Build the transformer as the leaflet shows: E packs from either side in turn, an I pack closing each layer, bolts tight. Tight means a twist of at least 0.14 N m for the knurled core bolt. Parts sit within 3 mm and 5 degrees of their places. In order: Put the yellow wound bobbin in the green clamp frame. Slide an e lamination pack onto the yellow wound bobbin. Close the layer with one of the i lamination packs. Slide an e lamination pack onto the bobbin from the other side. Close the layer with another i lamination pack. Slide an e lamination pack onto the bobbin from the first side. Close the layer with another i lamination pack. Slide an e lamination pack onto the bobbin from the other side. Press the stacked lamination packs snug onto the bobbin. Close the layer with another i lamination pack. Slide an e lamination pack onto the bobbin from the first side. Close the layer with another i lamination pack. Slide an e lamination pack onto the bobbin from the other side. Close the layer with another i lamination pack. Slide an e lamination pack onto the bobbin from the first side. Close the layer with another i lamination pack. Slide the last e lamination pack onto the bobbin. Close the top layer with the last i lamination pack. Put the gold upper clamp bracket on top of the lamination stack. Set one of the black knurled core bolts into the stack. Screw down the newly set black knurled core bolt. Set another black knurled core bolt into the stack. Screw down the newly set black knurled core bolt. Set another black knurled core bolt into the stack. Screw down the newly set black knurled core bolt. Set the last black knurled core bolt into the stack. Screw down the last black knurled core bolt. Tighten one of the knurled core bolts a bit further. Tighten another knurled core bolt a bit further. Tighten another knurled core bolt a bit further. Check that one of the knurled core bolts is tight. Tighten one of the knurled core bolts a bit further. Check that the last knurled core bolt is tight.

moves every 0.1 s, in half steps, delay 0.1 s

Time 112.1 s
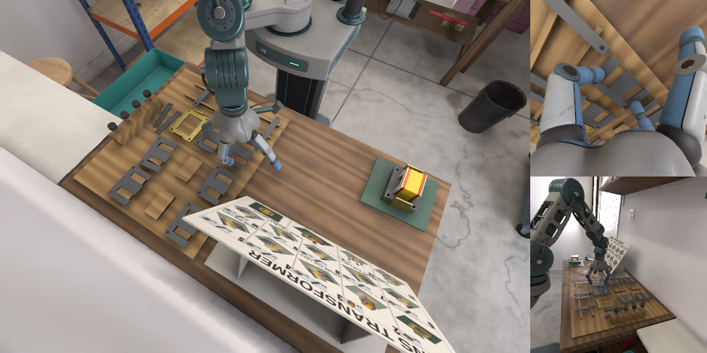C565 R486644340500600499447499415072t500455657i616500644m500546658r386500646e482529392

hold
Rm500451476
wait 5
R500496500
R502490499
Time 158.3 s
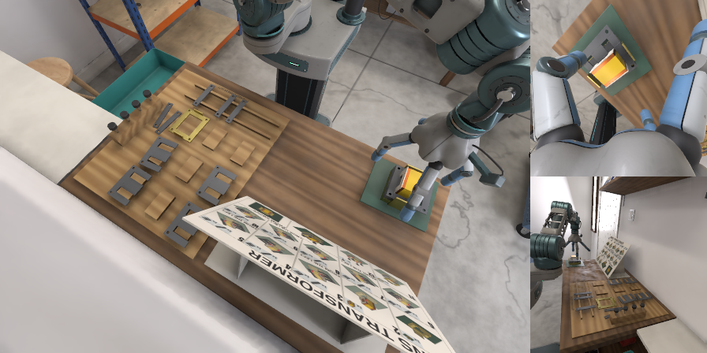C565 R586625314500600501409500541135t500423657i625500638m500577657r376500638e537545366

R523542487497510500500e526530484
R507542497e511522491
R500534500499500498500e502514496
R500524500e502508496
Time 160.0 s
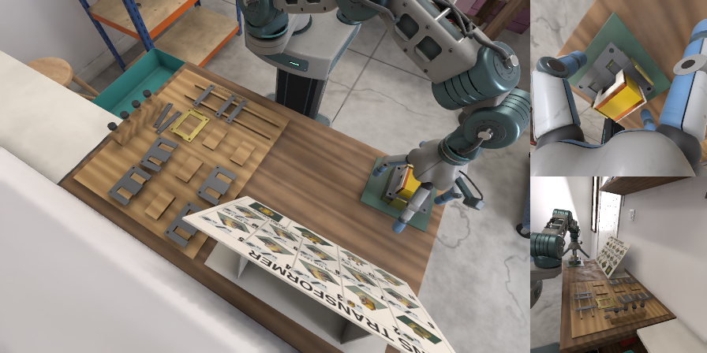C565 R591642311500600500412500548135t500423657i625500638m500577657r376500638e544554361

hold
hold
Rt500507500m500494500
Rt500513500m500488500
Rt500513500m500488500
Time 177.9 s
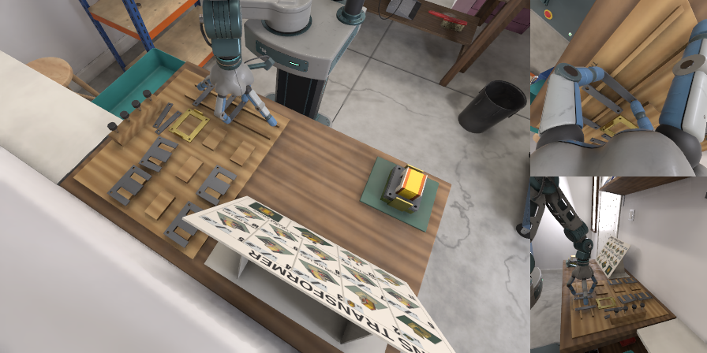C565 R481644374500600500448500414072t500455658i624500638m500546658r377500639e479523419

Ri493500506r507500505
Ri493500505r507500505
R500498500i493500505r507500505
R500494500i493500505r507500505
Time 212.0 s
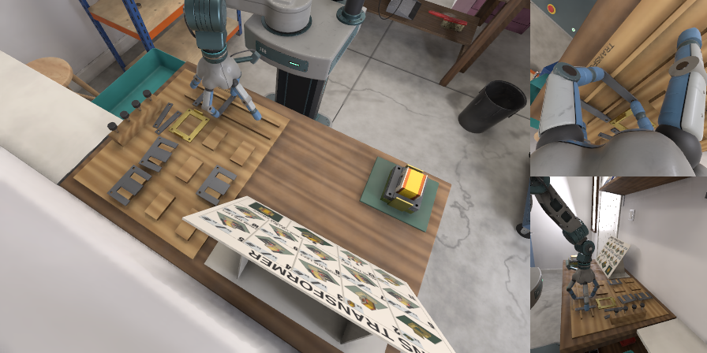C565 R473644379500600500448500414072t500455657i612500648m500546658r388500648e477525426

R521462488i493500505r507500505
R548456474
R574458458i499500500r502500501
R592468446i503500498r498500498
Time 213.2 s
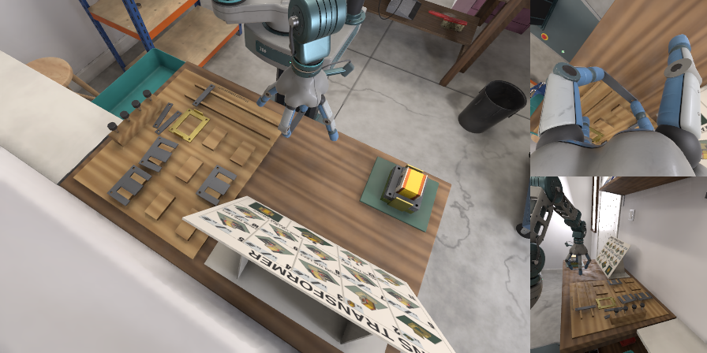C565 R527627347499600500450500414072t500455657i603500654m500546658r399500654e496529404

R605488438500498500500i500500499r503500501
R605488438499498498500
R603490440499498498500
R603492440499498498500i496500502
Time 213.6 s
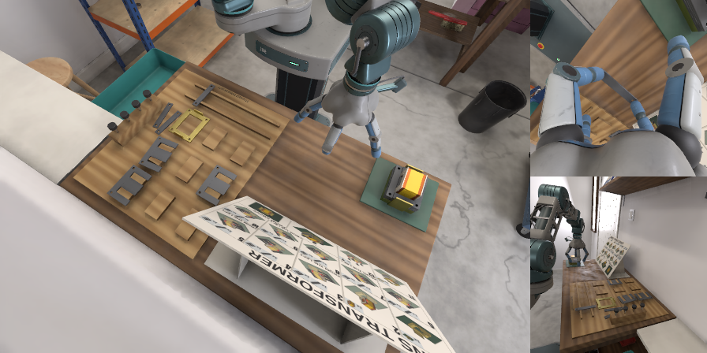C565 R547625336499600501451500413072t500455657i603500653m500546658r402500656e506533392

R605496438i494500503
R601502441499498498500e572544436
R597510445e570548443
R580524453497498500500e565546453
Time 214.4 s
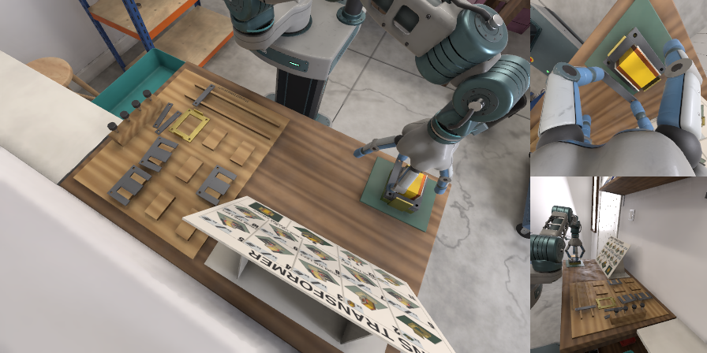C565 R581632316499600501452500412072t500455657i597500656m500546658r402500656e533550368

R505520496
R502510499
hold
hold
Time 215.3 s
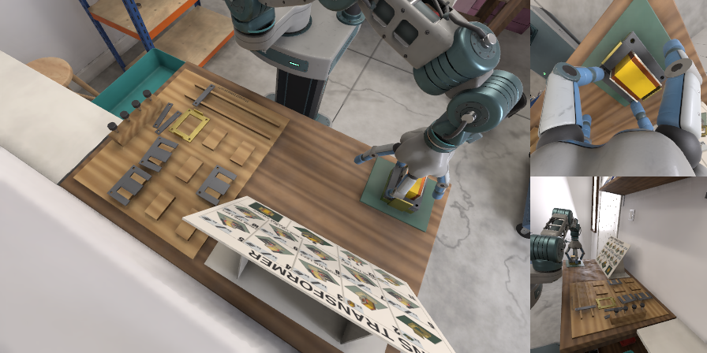C565 R583637315500600500452500412072t500455657i597500656m500546658r403500656e536554366

R504500499
Rt500509498m500486497
hold
R500500500m500487497
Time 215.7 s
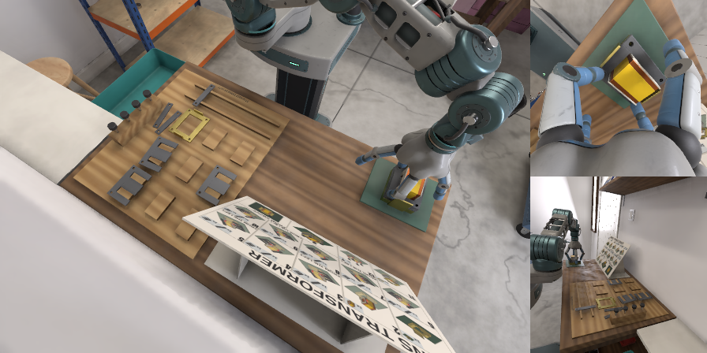C565 R584638315500600500452500412072t500455657i597500656m500546658r403500656e536554366

hold
Rt500508498r499500500
Rt500504499i507500497m500492498r493500497
Rt500497500i518500490m500500499r481500489
Rt500493500i517500490m500506500r481500488
Rt500492500i515500490m500508500r481500487
Ri509500493r487500490
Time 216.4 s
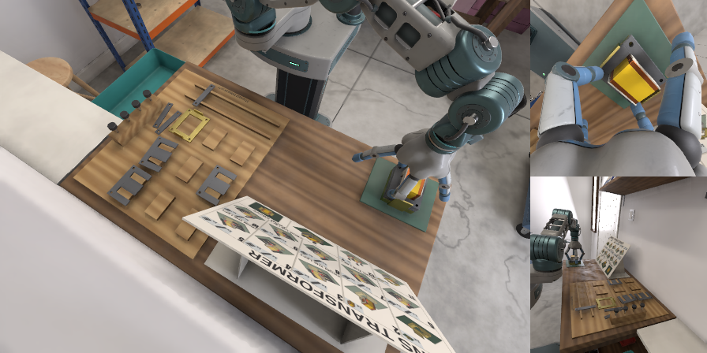C565 R584638315500600500452500412075t500452657i611500649m500546657r389500648e536554366

Rt500498500i506500495r493500494
Ri506500495m500501500r497500497
Ri505500495
hold
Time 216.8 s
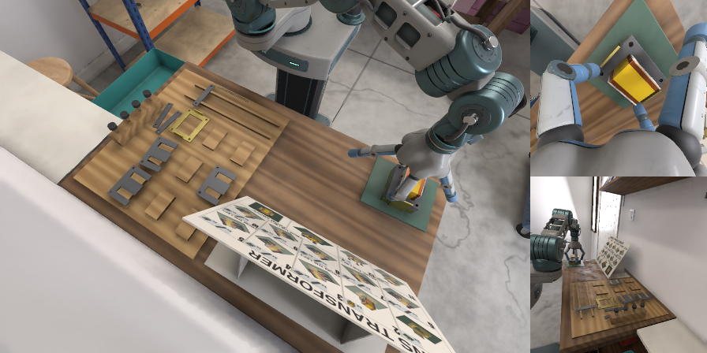C565 R584638315500600500452500412087t500447657i620500642m500553657r377500639e536554366

R500496500
R498486501
R495476504
R485464507
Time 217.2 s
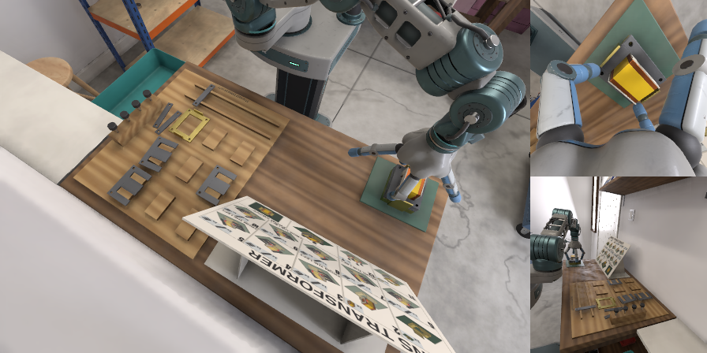C565 R584637315500600500452500412087t500447657i624500638m500553657r376500638e536553366

R476456512
R474458513
R479470512
R489486506
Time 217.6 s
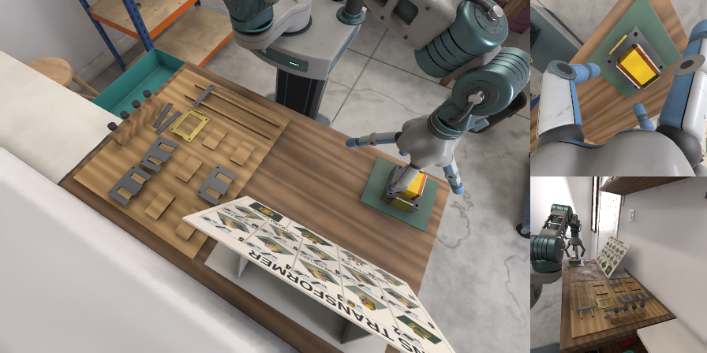C565 R580628317500600500452500412087t500447657i624500638m500553657r376500638e532548369

hold
R500500500
hold
R497498500m500499500
R493492501t500505499i499500501m500492499r502500502
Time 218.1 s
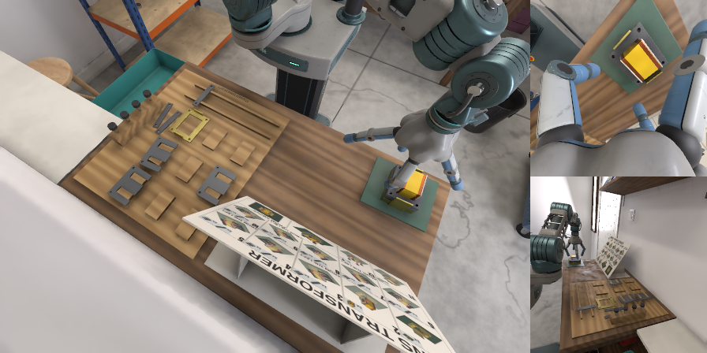C565 R578626318500600500452500412087t500447657i624500638m500553657r376500638e531547370

R480486501t500501500i500500499m500499500r499500500
R453480502t500507500i499500501m500490499r502500502e466490512
R424478502500498500500t500499501i501500499m500502501r499500499
R400484504
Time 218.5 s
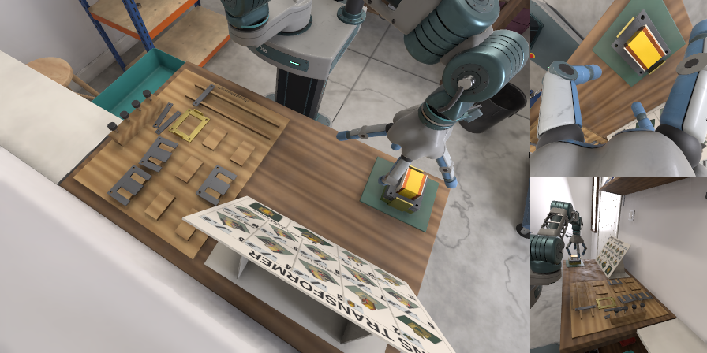C565 R571623318500600500453500412076t500451657i623500639m500547657r377500639e527545372

R387494504
R380500502t500499500
R379504503
R379506500
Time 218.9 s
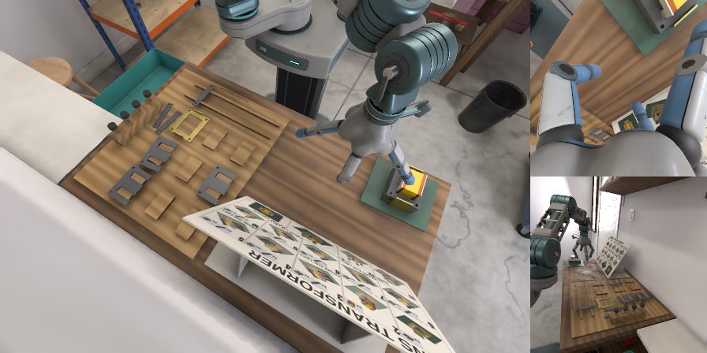C565 R547622319500600499453499412082t500449658i624500638m500550658r376500638e512539378

R379506500e438494525
R380506502
R382504503
R380504502
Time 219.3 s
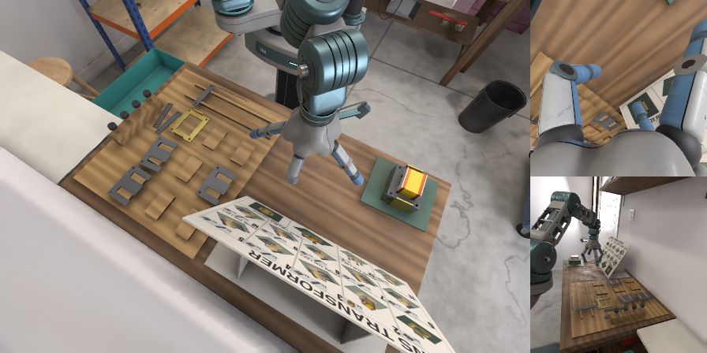C565 R521623319500600500454500411082t500449658i624500638m500550658r376500638e498537384

R379506500
R378508501
R379508500
R379510500e449512507
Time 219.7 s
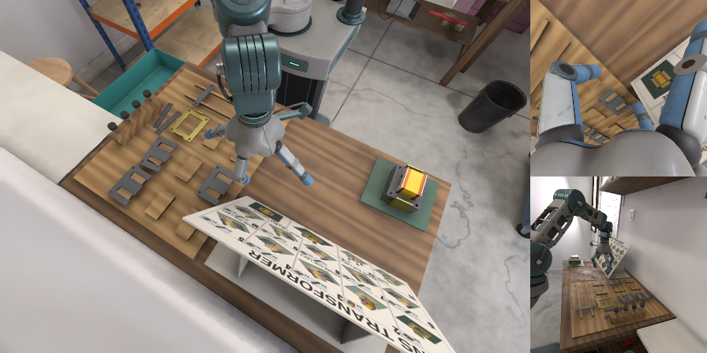C565 R494625319500600500454500411082t500449658i624500638m500551658r376500638e486536387

R379512500e450514505
R379512500500502500500e449514500
R379512500e448520499
R381510496
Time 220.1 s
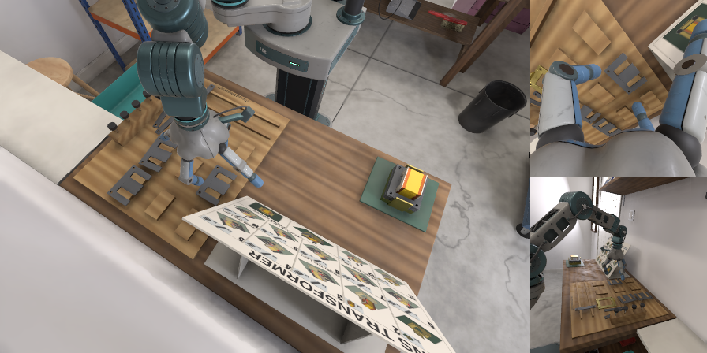C565 R468627319501600500453500412082t500449658i624500638m500551658r376500638e475539388

R380510494500504503500
R380512492
R380514492500504500500
R383518492498506501500
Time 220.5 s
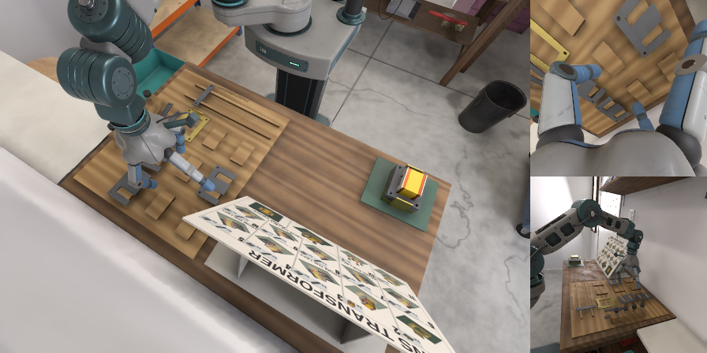C565 R442630318500600501452501413082t500449658i624500638m500551658r376500638e464544385

R390522491
R409528489498504501500
R430532490
R457528491
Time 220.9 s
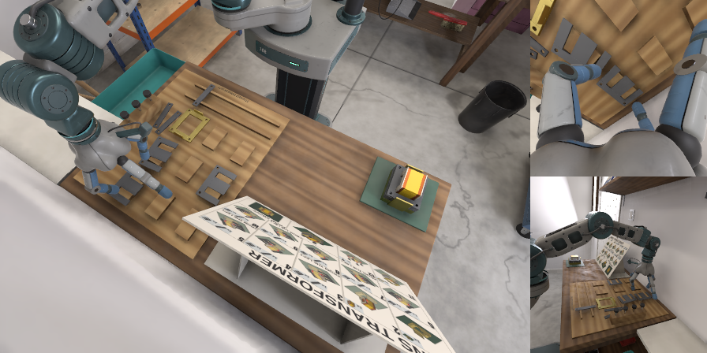C565 R419635316501600500449501414082t500449658i624500638m500551658r376500638e452553379

R477518493500502503500
R490508498
hold
hold
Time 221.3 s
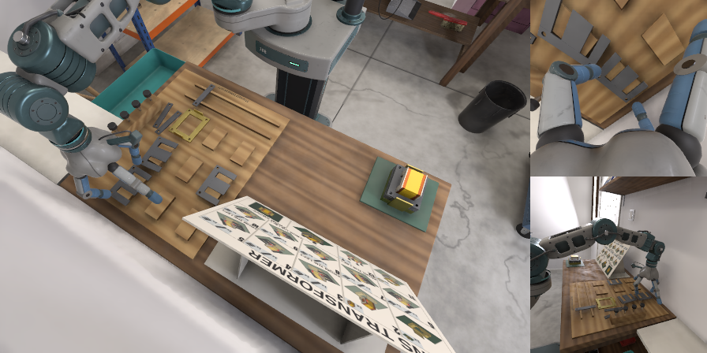C565 R415638315500600500448500415082t500449658i624500638m500551658r376500638e450558377

hold
hold
hold
R500506497
R500516497
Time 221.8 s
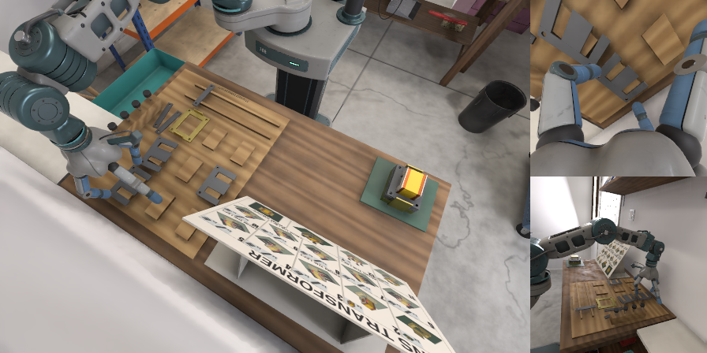C565 R415638315500600500448500415082t500449658i624500638m500551658r376500638e450558377

R500526497500498500500
R500530497e497522500
R500522497e496518495
R500514500
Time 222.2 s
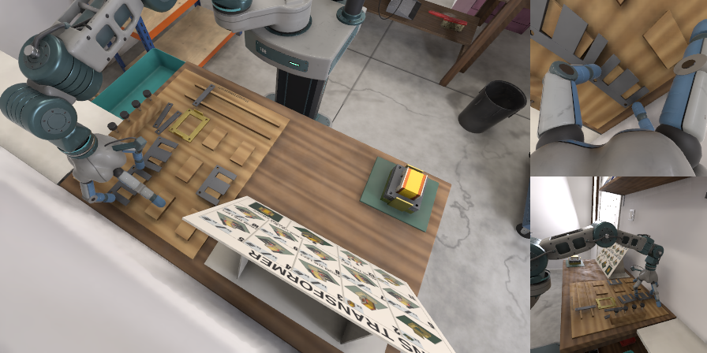C565 R415644315500600500449500414082t500449658i624500638m500551658r376500638e449561376

R500506500
hold
hold
Rt500512500m500488500
hold
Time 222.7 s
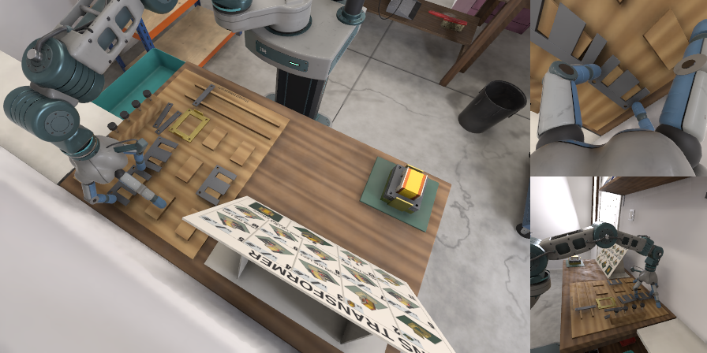C565 R415645314500600500449500414082t500449657i624500638m500550658r376500638e449562375

Rt500512500m500487500
R500504500t500506499i499500501m500491498r501500501
Rt500518494i497500503m500472490r505500504
Rt500530488i494500506m500456479r507500506
Rt500534485i493500506m500450474r507500506
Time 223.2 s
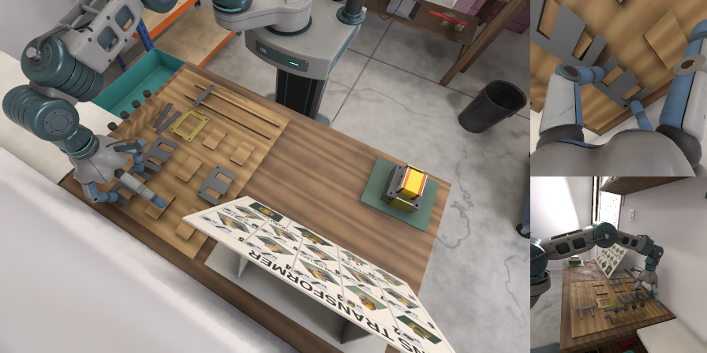C565 R415644314500600500449500414072t500455658i624500639m500545658r377500639e449561376

Ri493500506r507500505
Ri493500506r507500505
Rt500532489i506500495
Ri506500495
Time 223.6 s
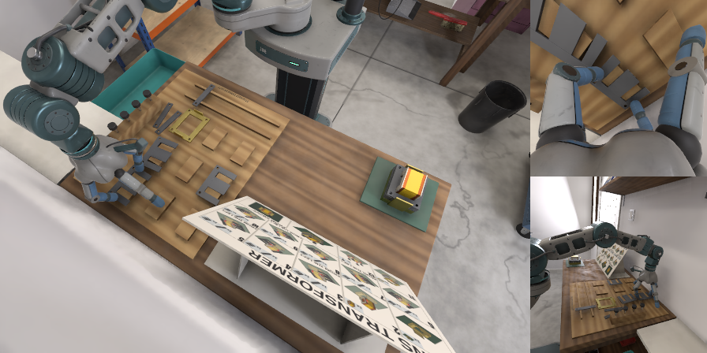C565 R415644314499600500448499414072t500454657i616500646m500545658r386500646e449561376

hold
Ri506500495
Ri506500494
hold
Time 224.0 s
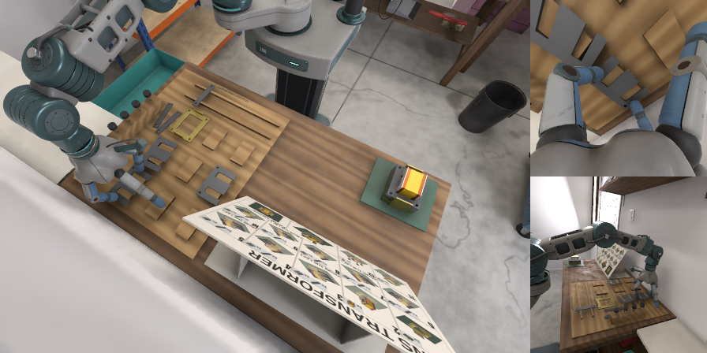C565 R415644314499600500448499414072t500454657i622500640m500545658r388500648e449561376

hold
hold
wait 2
R500498500
R501492502
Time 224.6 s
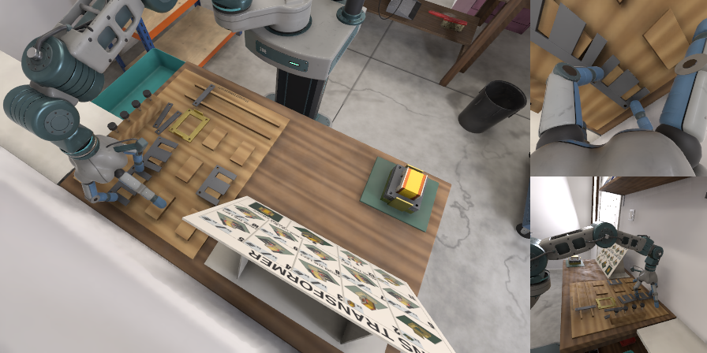C565 R415644314500600500448500414072t500454657i627500636m500545658r388500648e449561376

R510476502
R522460505
R552452510500498500500
R581454514500496500500
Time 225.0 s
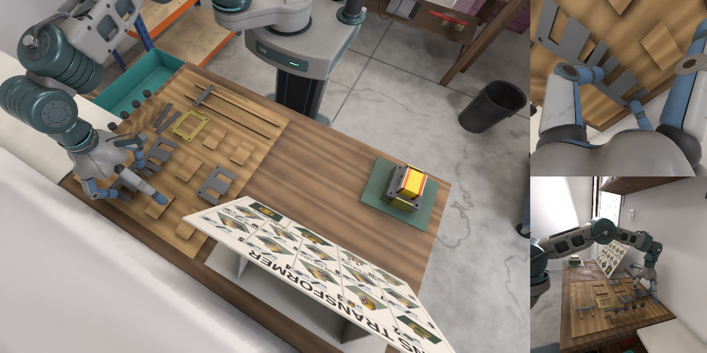C565 R418639315500600500449500414072t500454657i627500636m500545658r388500648e451558377

R603460517500494500500
R613468516502494499500
R617478514e551464528
R620484511502496499500
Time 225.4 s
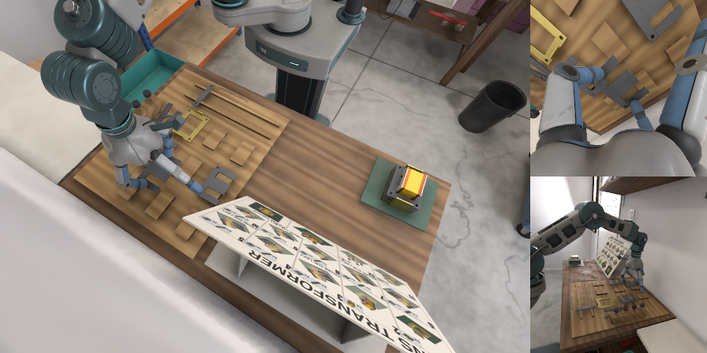C565 R441631318499600500452499412072t500454657i627500636m500545658r388500648e461546384

R620486508
R622488504500496497500
R622490504
R621490503
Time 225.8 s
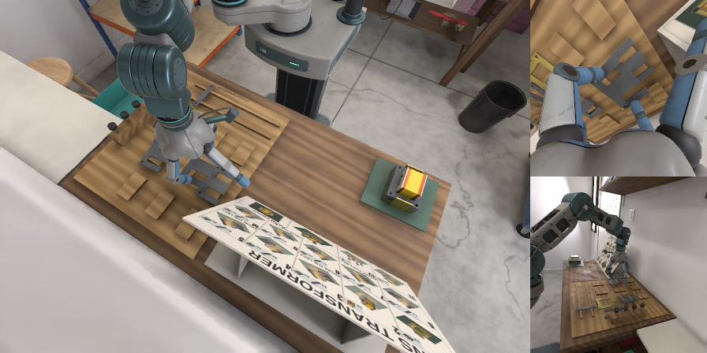C565 R467628320500600499454499411072t500454657i627500636m500545658r388500648e472539388

R622490501
R622492499e549500497
R621494500e549504494
R619496501e551500487
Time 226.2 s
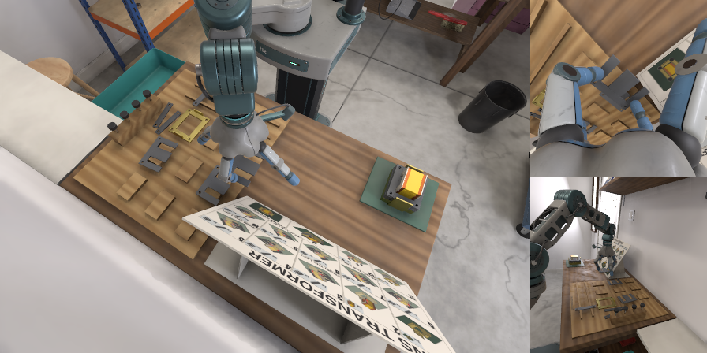C565 R493627320500600500454500411072t500454657i627500636m500545658r388500648e483537388

R622498499
R622498499
R621496500
R620496498
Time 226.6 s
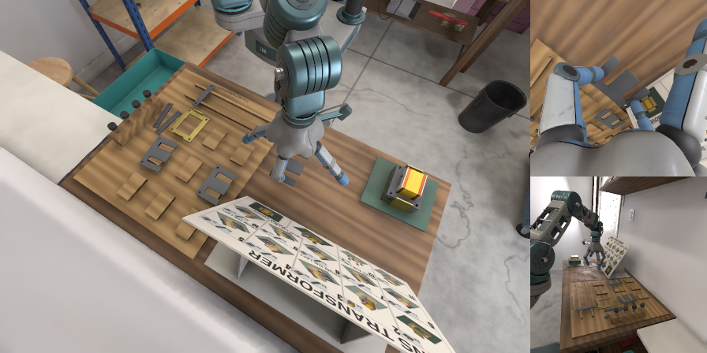C565 R520626320500600500454500411072t500454657i627500636m500545658r388500648e495537385

R622498499
R621498500
R618498500e562520475
R615500499e564526474
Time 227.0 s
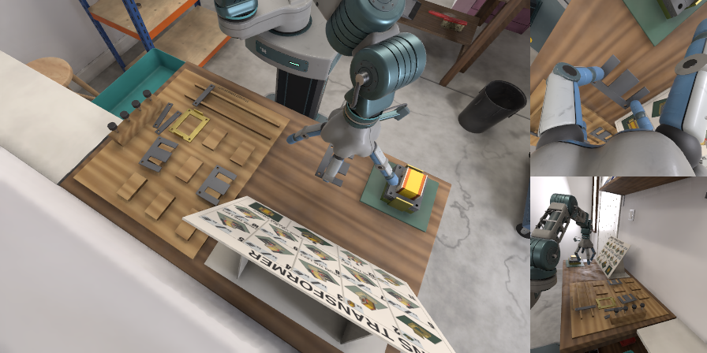C565 R546626320500600500454500411072t500454657i627500636m500545658r388500648e508539380

R611506500500502500500
R602514499
R583524497
R559528496
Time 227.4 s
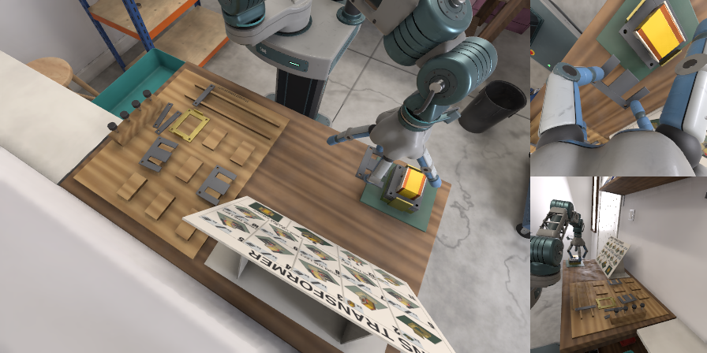C565 R569628320499600500453500412072t500454657i627500636m500545658r388500648e523544374

R535528495
R517526496499500498500
R507522497
R504516499
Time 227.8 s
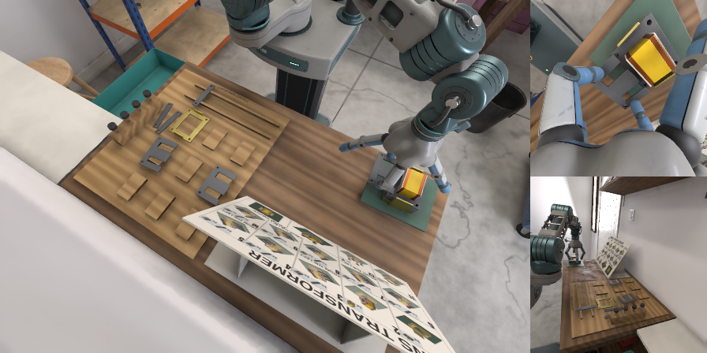C565 R576634319500600500453500412072t500454657i627500636m500545658r388500648e529549371

hold
R500502500
hold
hold
R500498500
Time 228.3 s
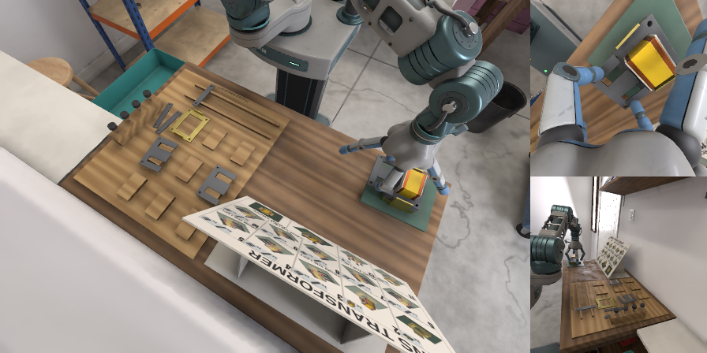C565 R576636319500600500453500412072t500454657i627500636m500545658r388500648e530550370

R503496500
R506496498497502500500
hold
R504498499
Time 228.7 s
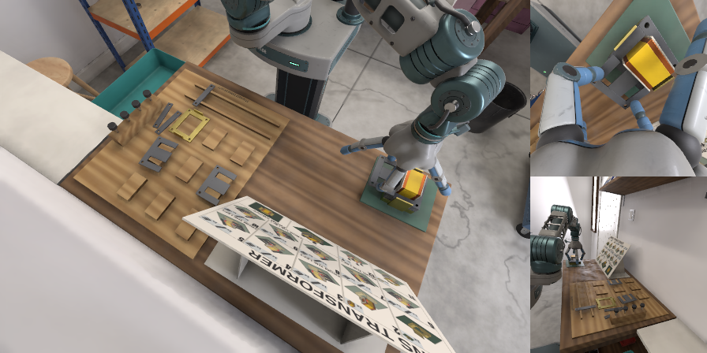C565 R577636318500600499452499412072t500454657i627500636m500545658r388500648e530550370

R503498497
R502500496
R502500499
R506498501
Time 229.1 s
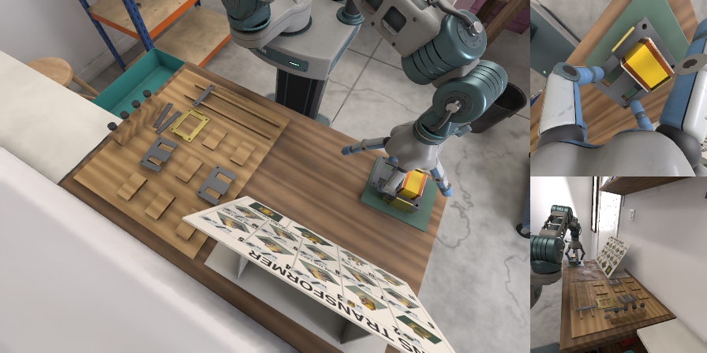C565 R578636318500600499452499412072t500454657i627500636m500545658r388500648e531550370

R507498499
R506498498
R500500500500500500500
R502500499
